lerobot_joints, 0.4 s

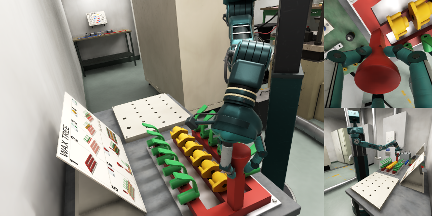R joints -100 66 47 -15 -76 -157, -8 640 1012, -2 -1 -100, -25 -97 1, 26, tips 0 -21 152, 17 10 152, -19 11 152. Torso joints 644. Base. Camera -58 1035 1369, 43 -78 -44, -90 -43 -13
{"j1.pos": -100.1, "j2.pos": 66.5, "j3.pos": 46.5, "j4.pos": -15.0, "j5.pos": -76.4, "j6.pos": -156.7, "grip.pos": 17, "thumb_x.pos": 0.0, "thumb_y.pos": -20.9, "thumb_z.pos": 152.1, "index_x.pos": 17.4, "index_y.pos": 10.0, "index_z.pos": 151.9, "middle_x.pos": -19.5, "middle_y.pos": 11.2, "middle_z.pos": 151.9, "t1.pos": 643.6, "forward.pos": 0.0, "left.pos": 0.0, "turn_left.pos": 0.0}

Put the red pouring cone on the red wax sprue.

{"j1.pos": -100.0, "j2.pos": 66.5, "j3.pos": 46.3, "j4.pos": -15.0, "j5.pos": -76.4, "j6.pos": -156.7, "grip.pos": 19, "thumb_x.pos": 0.0, "thumb_y.pos": -22.7, "thumb_z.pos": 152.2, "index_x.pos": 18.8, "index_y.pos": 10.8, "index_z.pos": 152.0, "middle_x.pos": -20.9, "middle_y.pos": 12.0, "middle_z.pos": 152.0, "t1.pos": 643.4, "forward.pos": -0.2, "left.pos": -0.1, "turn_left.pos": 0.0}
